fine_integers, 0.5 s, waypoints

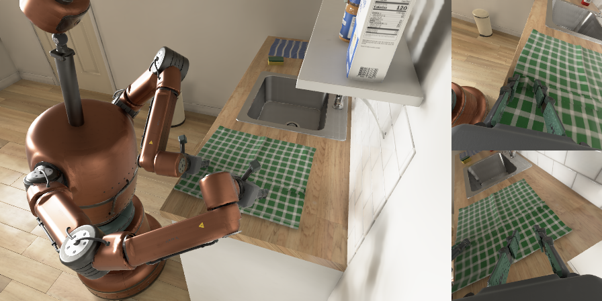R 795 -46 1034, 22 69 -69, 96 -30 0, 39. L 533 101 936, 0 75 -66, 100 0 0, 39. Camera 895 -621 1721, -25 70 -67, 95 33 -1
79458,-4616,103440,-20315,-14996,-8733,3873,53272,10114,93633,-17132,-17212,-7787,3881

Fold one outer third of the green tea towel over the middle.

79516,-4592,103362,-20326,-14993,-8706,3873,53291,10124,93674,-17150,-17236,-7757,3889
